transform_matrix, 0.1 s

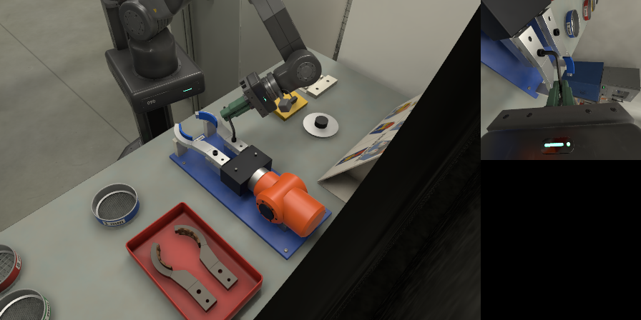R 468 44 118, -25 -83 -50, -14 -48 86, 5. Base. Camera 1059 -277 723, -55 34 -76, 51 86 2
matrix: 0.958 -0.139 -0.250 0.468 -0.286 -0.482 -0.828 0.044 -0.005 0.865 -0.502 0.118; gripper: 0.005
base: 0.000 0.000 0.000

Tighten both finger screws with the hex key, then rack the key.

matrix: 0.944 -0.171 -0.283 0.470 -0.331 -0.480 -0.812 0.050 0.003 0.860 -0.510 0.118; gripper: 0.000
